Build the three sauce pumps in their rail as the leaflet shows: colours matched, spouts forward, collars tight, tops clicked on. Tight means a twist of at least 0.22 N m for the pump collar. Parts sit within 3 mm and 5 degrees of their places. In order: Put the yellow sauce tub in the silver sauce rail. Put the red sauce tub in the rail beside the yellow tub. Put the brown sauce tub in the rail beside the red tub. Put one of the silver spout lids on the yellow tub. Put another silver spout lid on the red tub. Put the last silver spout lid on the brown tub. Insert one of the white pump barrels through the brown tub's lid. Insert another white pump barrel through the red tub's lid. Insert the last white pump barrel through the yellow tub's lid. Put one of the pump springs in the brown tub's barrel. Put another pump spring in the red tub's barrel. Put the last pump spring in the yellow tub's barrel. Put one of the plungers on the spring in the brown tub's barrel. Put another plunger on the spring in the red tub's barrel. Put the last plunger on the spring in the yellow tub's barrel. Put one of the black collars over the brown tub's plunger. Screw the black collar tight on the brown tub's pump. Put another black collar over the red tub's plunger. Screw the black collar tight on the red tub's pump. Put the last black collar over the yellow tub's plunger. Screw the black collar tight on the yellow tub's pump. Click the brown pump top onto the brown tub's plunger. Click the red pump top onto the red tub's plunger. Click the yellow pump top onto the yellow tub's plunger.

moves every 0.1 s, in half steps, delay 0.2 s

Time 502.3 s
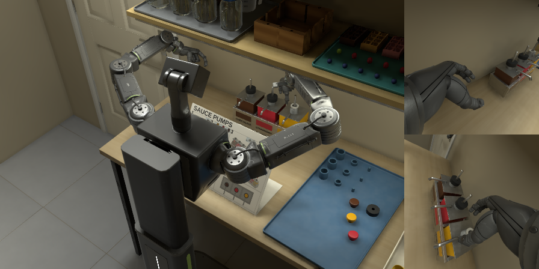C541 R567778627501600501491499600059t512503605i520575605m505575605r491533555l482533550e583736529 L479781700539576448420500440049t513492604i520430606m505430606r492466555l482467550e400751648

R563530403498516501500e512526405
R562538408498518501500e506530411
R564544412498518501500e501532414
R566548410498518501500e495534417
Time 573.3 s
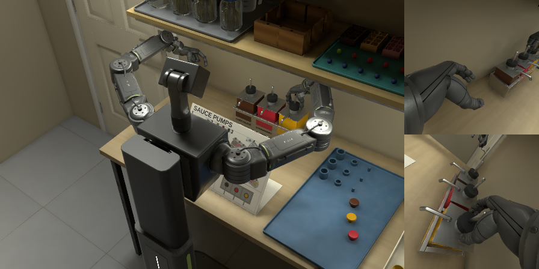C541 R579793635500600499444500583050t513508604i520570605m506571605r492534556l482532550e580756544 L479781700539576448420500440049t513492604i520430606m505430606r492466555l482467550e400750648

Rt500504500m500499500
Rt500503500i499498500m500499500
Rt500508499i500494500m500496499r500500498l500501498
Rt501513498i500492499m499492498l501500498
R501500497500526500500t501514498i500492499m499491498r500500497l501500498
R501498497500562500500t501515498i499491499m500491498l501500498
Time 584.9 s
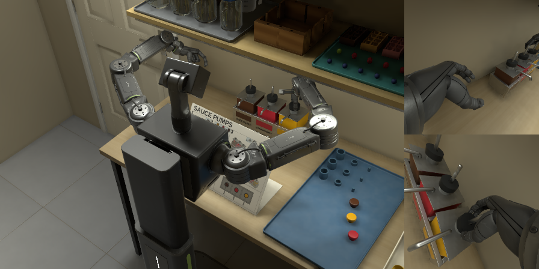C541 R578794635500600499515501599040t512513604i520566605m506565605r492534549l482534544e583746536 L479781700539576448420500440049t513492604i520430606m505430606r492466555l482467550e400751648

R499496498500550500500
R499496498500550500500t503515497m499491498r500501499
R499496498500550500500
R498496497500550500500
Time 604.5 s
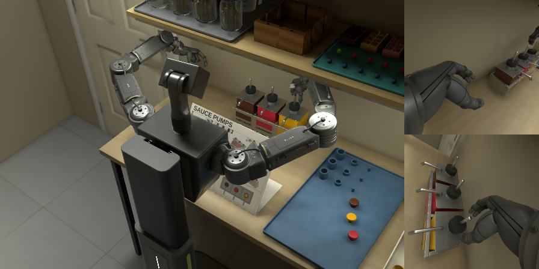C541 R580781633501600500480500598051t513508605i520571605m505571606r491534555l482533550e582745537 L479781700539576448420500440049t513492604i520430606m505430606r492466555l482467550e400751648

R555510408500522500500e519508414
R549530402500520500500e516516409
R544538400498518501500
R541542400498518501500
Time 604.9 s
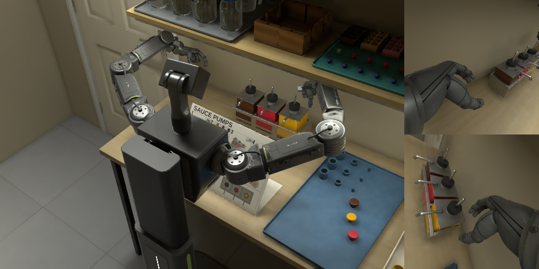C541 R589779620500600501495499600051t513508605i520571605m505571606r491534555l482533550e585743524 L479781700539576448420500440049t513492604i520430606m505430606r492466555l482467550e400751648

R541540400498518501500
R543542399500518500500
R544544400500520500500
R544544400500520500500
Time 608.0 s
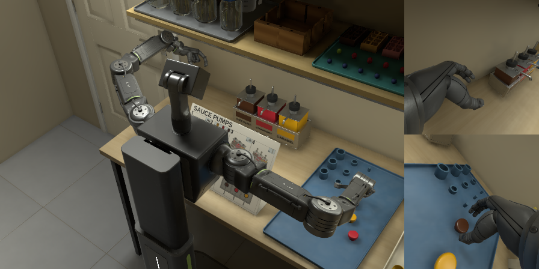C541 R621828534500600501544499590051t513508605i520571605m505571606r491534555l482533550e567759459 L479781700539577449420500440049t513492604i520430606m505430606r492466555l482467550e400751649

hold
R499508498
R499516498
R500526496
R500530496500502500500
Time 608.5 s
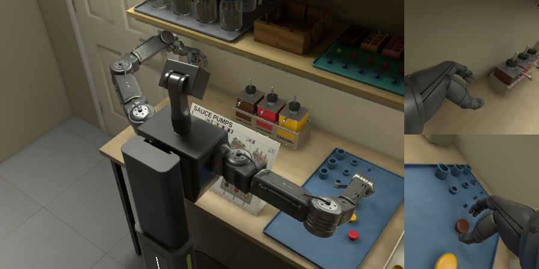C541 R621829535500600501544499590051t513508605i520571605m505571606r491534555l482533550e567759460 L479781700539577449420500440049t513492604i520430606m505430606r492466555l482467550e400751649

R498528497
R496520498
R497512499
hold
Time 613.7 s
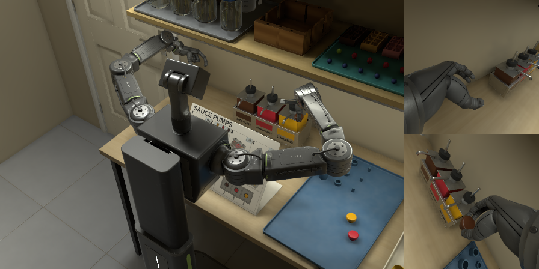C541 R576783606500600500519500598028t513517605i520557605m505557605r492535547l482535543e587749508 L479781700539577449420500440049t513492604i520430606m505430606r492466555l482467550e400752648

R435474587500492500500e481474602
R431478589e475480603
R431484589502494499500e469484602
R431486589e464486600
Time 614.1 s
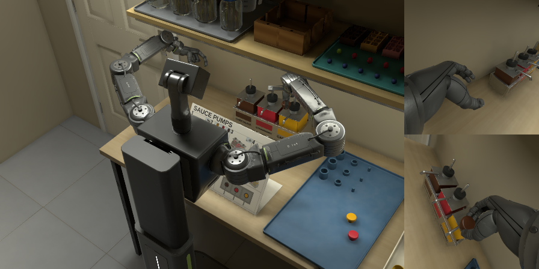C541 R565778622500600499514501599028t513517605i520557605m505557605r492535547l482535543e585744525 L479781700539577449420500440049t513492604i520430606m505430606r492466555l482467550e400751648

R433486588503494501500e457488597
R433486588
R432486586503496501500
R433484588502496499500
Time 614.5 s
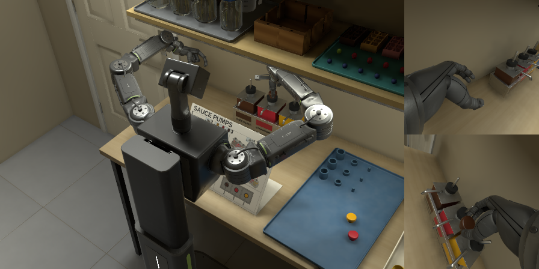C541 R553776637500600499511501599028t513517605i520557605m505557605r492535547l482535543e579741542 L479781700539577449420500440049t513492604i520430606m505430606r492466555l482467550e400751648

R434486590502494499500
R436490593
R449494590503496501500
R462496582504496500500e422502573
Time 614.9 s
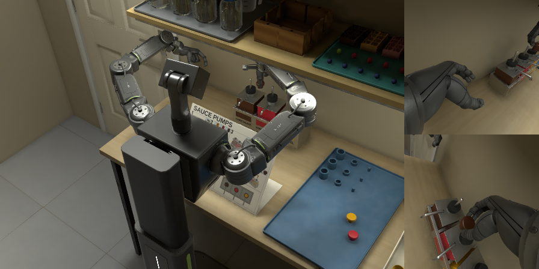C541 R542773653500600499508501600028t513517605i520557605m505557605r492535547l482535543e569740558 L479781700539577449420500440049t513492604i520430606m505430606r492466555l482467550e400752648

R476498565
R486498548503498498500t502519495m500491497r500501499l500501499
R495498526
R499500510
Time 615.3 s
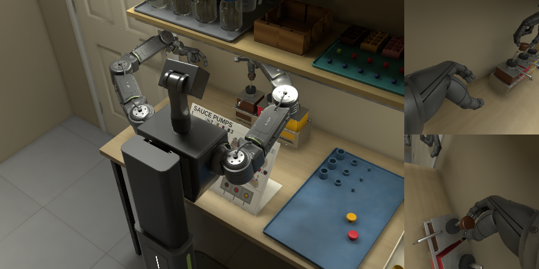C541 R535773667500600499506501600028t513517605i520557605m505557605r492535547l482535543e556740571 L479781700539576449420500440049t513492604i520430606m505430606r492466555l482467550e400752648

hold
hold
hold
hold
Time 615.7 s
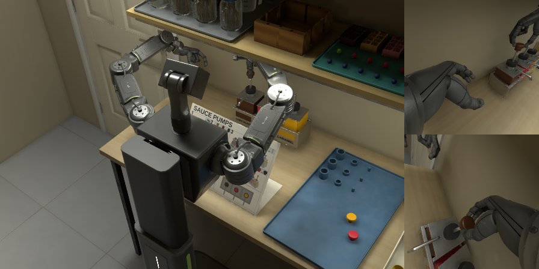C541 R534773670500600500505500600028t513517605i520558605m505557605r492536546l482536542e552740574 L479781700539577449420500440049t513492604i520430606m505430606r492466555l482467550e400752648

hold
R501498495
R503498494
hold
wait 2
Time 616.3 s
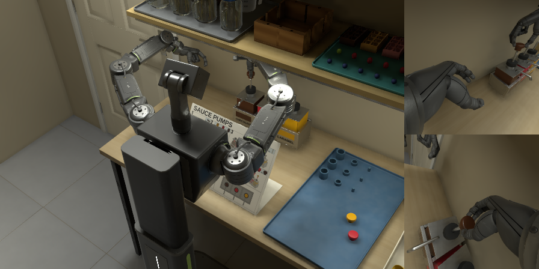C541 R535773670500600500505500600028t513517605i520558605m505557605r492536546l482536542e553741574 L479781700539576448420500440049t513492604i520430606m505430606r492466555l482467550e400752648

hold
R499498494
R499500494501500502500
R499502494502500503500
R500504493
hold
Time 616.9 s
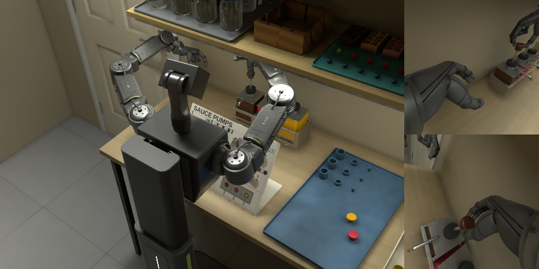C541 R535773669500600500505500600028t513517605i520558605m505557605r492536546l482536542e553741573 L479781700539576448420500440049t513492604i520430606m505430606r492466555l482467550e400752648

R500502496503500501500
R500504496
R500504496
R501506495
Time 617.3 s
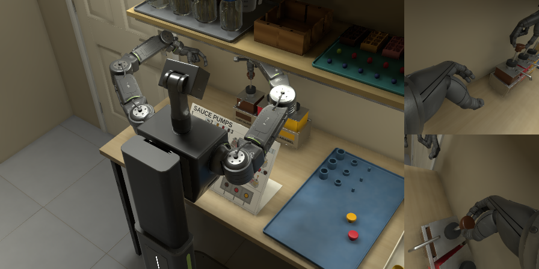C541 R535774669499600501505499600028t513517605i520558605m505557605r492536546l482536542e554741573 L479781700539576448420500440049t513492604i520430606m505430606r492466555l482467550e400752648

R501506495i498490497
R500508496
R500508496
R500508496
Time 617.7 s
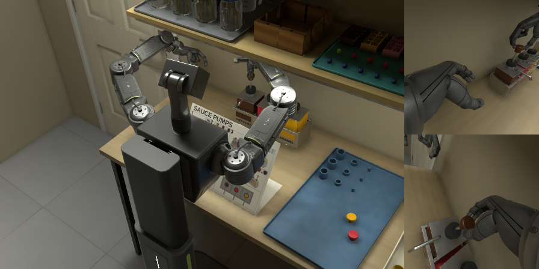C541 R535775669499600502505498600028t513517605i520558605m505557605r492536546l482536542e555742572 L479781700539576448420500440049t513492604i520430606m505430606r492466555l482467550e400752648

R500508496
R498508497
R498508497
R498508497
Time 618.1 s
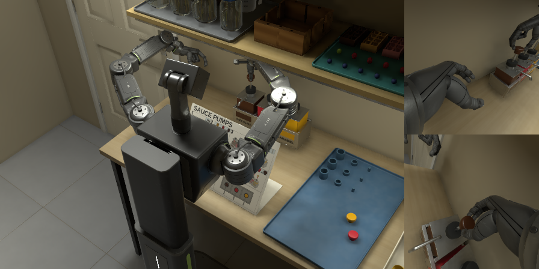C541 R535777669499600502505498600028t513517605i519557605m505557605r492536546l482536542e555743572 L479781700539576448420500440049t513492604i520430606m505430606r492466555l482467550e400752648

R500508496
R501498497
hold
hold
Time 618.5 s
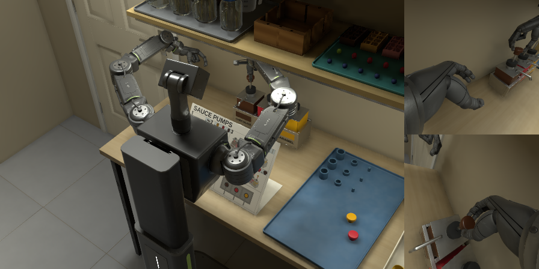C541 R534778669499600502505498600028t513517605i519558605m505557605r492536546l482536542e555743572 L479781700539577449420501440049t513492604i520430606m505430606r492466555l482467550e400752648

hold
hold
Rm500492498
hold
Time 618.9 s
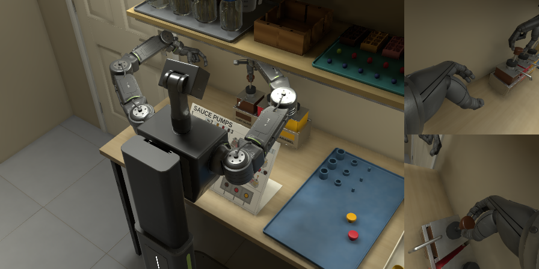C541 R535777669499600502505498600028t513517605i519557605m505557605r492536546l482536542e555743572 L479781700539576448420500440049t513492604i520430606m505430606r492466555l482467550e400752648

R500494496
R500492496
R500488496
R500486496
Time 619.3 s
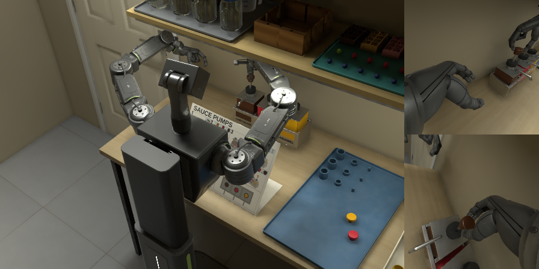C541 R535777669499600502505498600028t513517605i519558605m505557606r492536546l482536542e555743572 L479781700539576448420500440049t513492604i520430606m505430606r492466555l482467550e400752648

R500488496
R499490494
hold
R501494495
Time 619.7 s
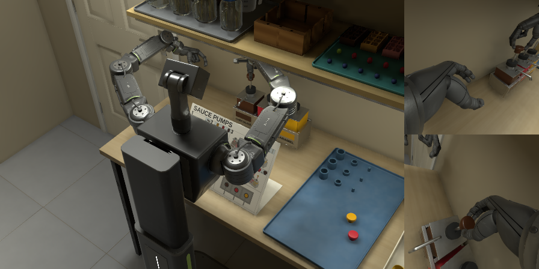C541 R534775669499600502505498600028t513517605i519558605m505557606r492536546l482536542e555742572 L479781700539576448420500440049t513492604i520430606m505430606r492466555l482467550e400752648

hold
hold
R500496496
R500494496
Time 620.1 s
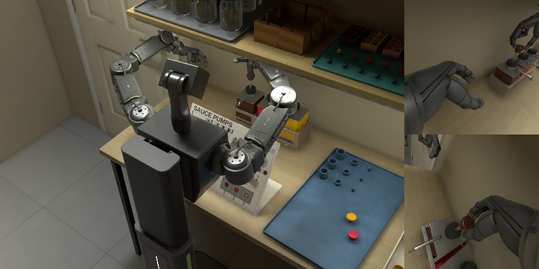C541 R535775669499600502505498600028t513517605i519558605m505557606r492536546l482536542e555742572 L479781700539576448420500440049t513492604i520430606m505430606r492466555l482467550e400752648

hold
R500494496
hold
Rt500518495
R501496497
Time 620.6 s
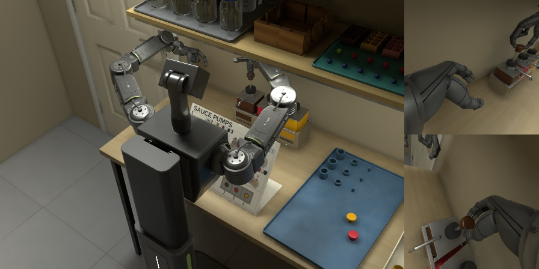C541 R535774669499600502505498600028t513517605i519558605m505557606r492536546l482536542e555742572 L479781700539576448420500440049t513492604i520430606m505430606r492466555l482467550e400752648

hold
R501496495
R500498496
hold
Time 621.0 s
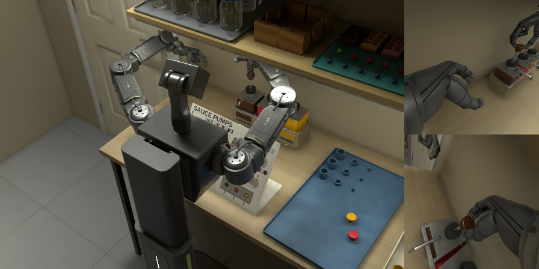C541 R535774669499600502505498600028t512517604i519557605m505557606r492536546l482536542e555742572 L479781700539576448420500440049t513492604i520430606m505430606r492466555l482467550e400752648

R500498496
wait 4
R500502496t502518496m500491497
R501506497
R501510497
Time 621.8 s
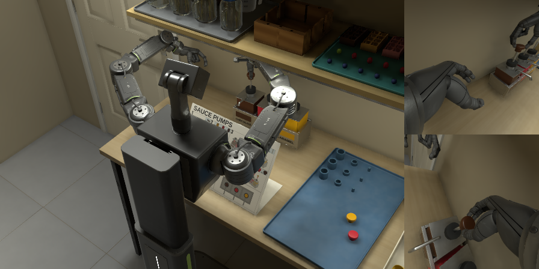C541 R535774669499600502505498600028t512517604i519557605m505558606r492536546l482536542e555742572 L479781700539576448420500440049t513492604i520430606m505430606r492466555l482467550e400752648

R501512495
R501510495
R500508496
R499504494
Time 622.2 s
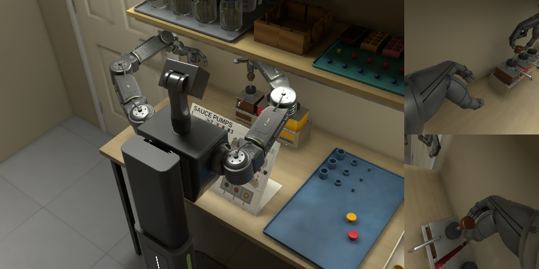C541 R535776669499600502505498600028t512517605i519557605m505557606r492536546l482536542e555743572 L479781700539576448420500440049t513492604i520430606m505430606r492466555l482467550e400752648

R497502495
hold
hold
hold
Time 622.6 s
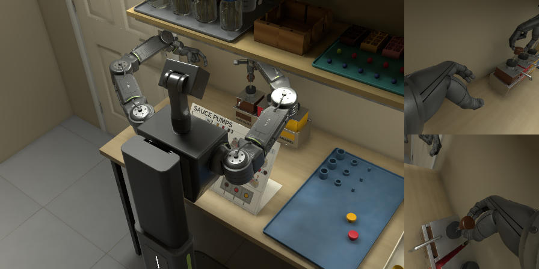C541 R535777669499600502505498600028t512517605i519557605m505557606r492536546l482536542e555743572 L479781700539576448420500440049t513492604i520430606m505430606r492466555l482467550e400752648

Rt502513497i500494498m500494498
Rt501504500i500498500m500498500
Rt500499500i500501500m500501500
Rt499499500i499501500m500502500
Rt499499500i499502500m500502500
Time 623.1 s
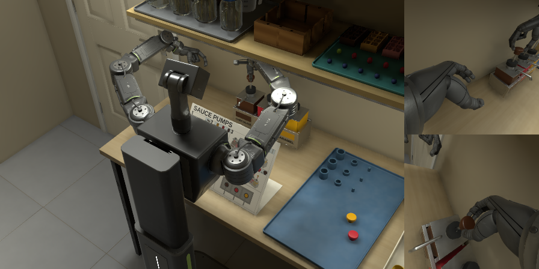C541 R535777669499600502505498600029t513517605i520558605m505558606r492536546l482536542e555743572 L479781700539576448420500440049t513492604i520430606m505430606r492466555l482467550e400752648

Rt500498500i500502500m500502500
Rt500495500i500506500m500508500r500499501l500499501
Rt500492499i501510500m500511499r500499503l500499503
Rt500494500r500498506l501498505
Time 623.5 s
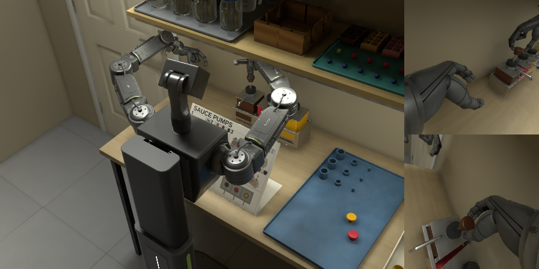C541 R535777669499600502505498600033t512514605i519560605m505560606r492536546l482536542e555743572 L479781700539576449420500440049t513492604i520430606m505430606r492466555l482467550e400752648

Rl500499503
Rt501500500i500502500l501498503
Rr500500502l500499502
hold
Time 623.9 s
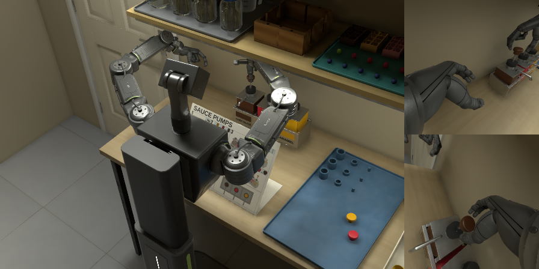C541 R535777669499600502505498600050t512507605i520569605m505571605r492534552l482534546e555743572 L479781700539576448420500440049t513492604i520430606m505430606r492466555l482467550e400752648

Rr500500502l500500502
hold
Rr500500502
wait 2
R501492497
R501486497
R501478497497500499500
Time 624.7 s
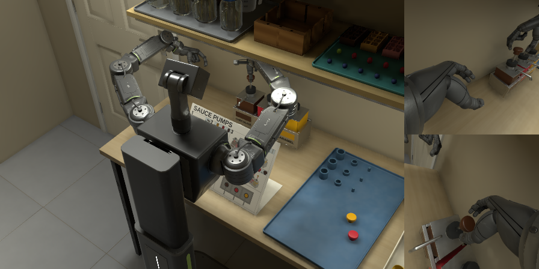C541 R535777669499600502505498600050t513508604i520570605m505571605r492534556l482532550e555743572 L479781700539576448420500440049t513492604i520430606m505430606r492466555l482467550e400752648

R502478496496500498500
R511482484
R525490467499502498500
R545496441499504498500
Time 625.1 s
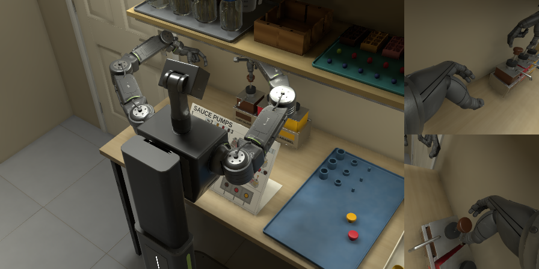C541 R535774669499600500505500600050t513508604i520570605m505571605r492534556l482533550e554742573 L479781700539576449420500440049t513492604i520430606m505430606r492466555l482467550e400752648

R557500420500504500500
R566502406500506500500e579498421
R566502399500506500500e577498413
R563502398498506501500e567498412
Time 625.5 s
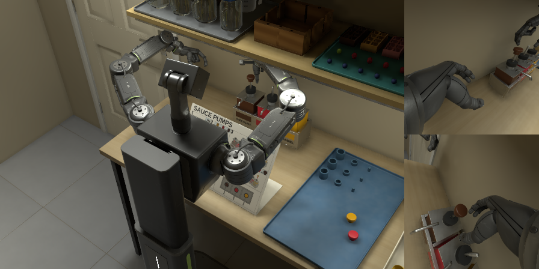C541 R542774660500600500507500600050t513508604i520570605m505571605r492534556l482533550e562741566 L479781700539576448420500440049t513492604i520430606m505430606r492466555l482467550e400752648

R560502400498506501500e560502412
R558504401498506501500
R557506399498506501500
R556506398498506501500
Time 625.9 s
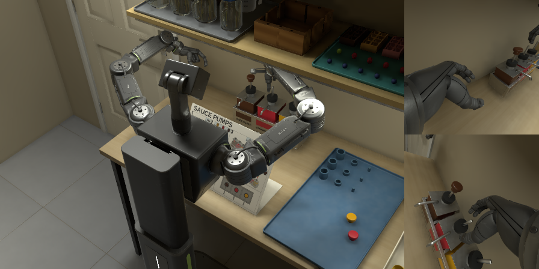C541 R553774643501600501511499599050t513508604i520570605m505571605r492534556l482533550e574741551 L479781700539576448420500440049t513492604i520430606m505430606r492466555l482467550e400752648

R558504397498508501500
R557510399498508501500
R556518402498510501500e525514404
R556528405498512501500e519516406
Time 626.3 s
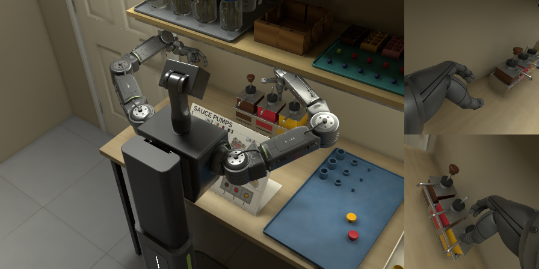C541 R562775627500600501515499599050t513508604i520570605m505571605r492534556l482533550e582743535 L479781700539576448420500440049t513492604i520430606m505430606r492466555l482467550e400752648

R557534407498514501500
R557538407498514501500
R556540405498514501500
R556540405498514501500
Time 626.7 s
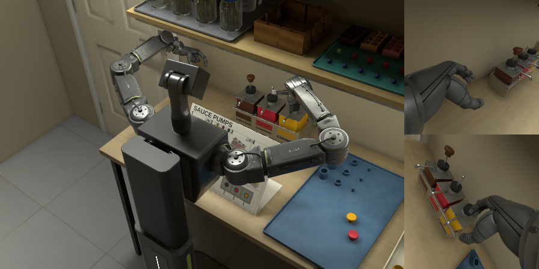C541 R572780611500600501522499598050t513508604i520570605m505571605r492534556l482533550e586746518 L479781700539576448420500440049t513492604i520430606m505430606r492466555l482467550e400752648

R555542403497514499500
R556542405497514499500
R556540405500514500500
R555538408500514500500
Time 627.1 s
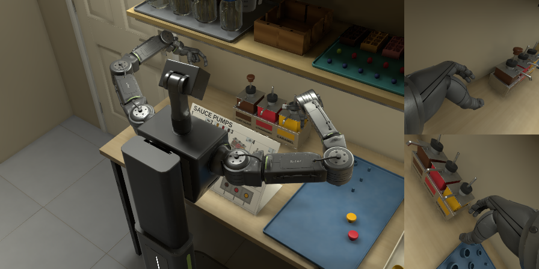C541 R581787596500600500530500595050t513508604i520570605m505571605r492534556l482533550e586751501 L479781700539576448420500440049t513492604i520430606m505430606r492466555l482467550e400752648

R555536408500514500500
R553538409498514501500
R551538410498514501500
R544536405497514499500
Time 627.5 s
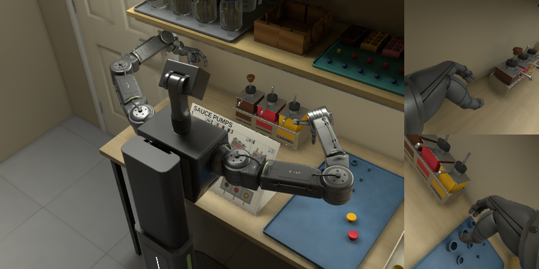C541 R591793580500600501538499593050t513508604i520570605m505571605r492534556l482533550e583755485 L479781700539576448420500440049t513492604i520430606m505430606r492466555l482467550e400752648

R538532399499514498500
R530530392499514498500
R525528388500514500500
R522528387500514500500e436510422 Le504500502
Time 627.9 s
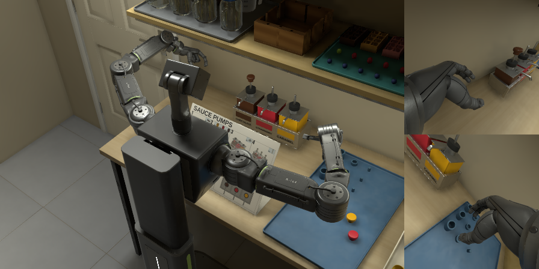C541 R598800564500600500545500589050t513508604i520570605m505571605r492534556l482533550e576757471 L479781700539576448420500440049t513492604i520430606m505430606r492466555l482467550e400752649

R520528388500514500500
R517530390500512500500
R514530390498512501500
R515530391498514501500
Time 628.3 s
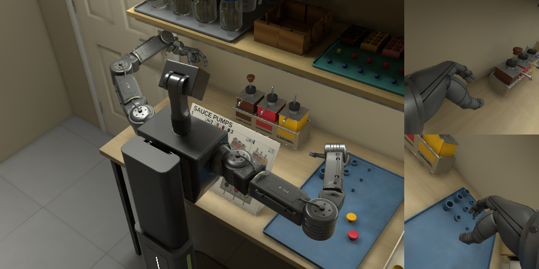C541 R602804546500600501552499585050t513508604i520570605m505571605r492534556l482533550e565759457 L479781700539577449420500440049t513492604i520430606m505430606r492466555l482467550e400752649

R516528393498514501500e431506453
R518530392500514500500
R520530391500514500500
R521530390500514500500
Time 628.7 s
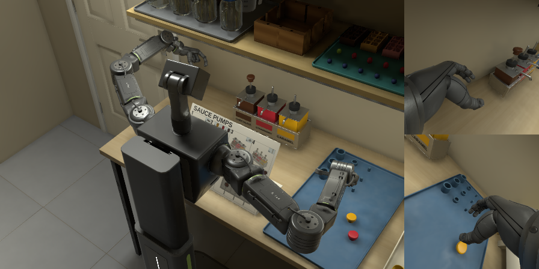C541 R605810528500600500558500581050t513508604i520570605m505571605r492534556l482533550e553759447 L479781700539577448420500440049t513492604i520430606m505430606r492466555l482467550e400752649

R521526390499512498500
R519528394497512499500e450508478
R517532402497512499500
R513546427498510501500
